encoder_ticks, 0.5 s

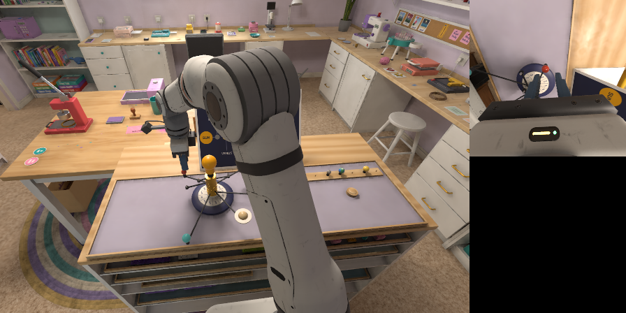R joints -26 27 95 0 58 113, 553 244 146, 0 0 -100, 100 5 0, 30. Torso joints 520. Base. Camera 6 141 658, 73 -8 -67, -11 -99 0
1749,2354,3125,2049,2712,3337,30,520,0,0,2048

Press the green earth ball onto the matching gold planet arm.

1862,2340,3119,2046,2733,3225,35,520,0,0,2048
